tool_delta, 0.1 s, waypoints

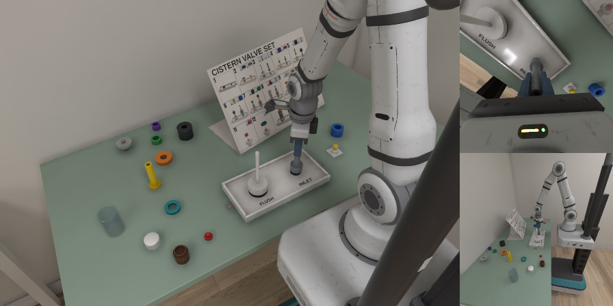R 153 711 720, 0 100 0, 21 0 98, 19. Base. Camera 1627, -5 70 71, 100 7 0

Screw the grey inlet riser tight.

R499499500500500558482 B500500500
